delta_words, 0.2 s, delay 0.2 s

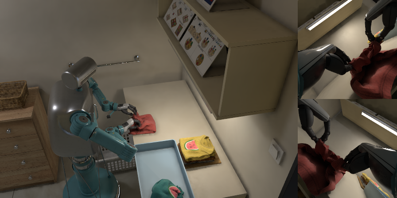R -122 1305 1431, 61 68 41, 57 -74 37, 0, tips 15 43 122, 21 56 125, 4 55 123. L -151 1306 1564, 73 68 -9, -67 74 7, 2, tips 16 -41 123, 21 -58 125, 4 -57 124. Base. Camera 1378, -2 60 80, 100 3 0

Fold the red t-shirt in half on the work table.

R left 12 down 24 near 2 tipaway 2 tipright 4t501511496i499491497m500499499 L left 13 down 24 near 2 tipnear 1 tipright 5 close 2t500488495i499511496m499503499
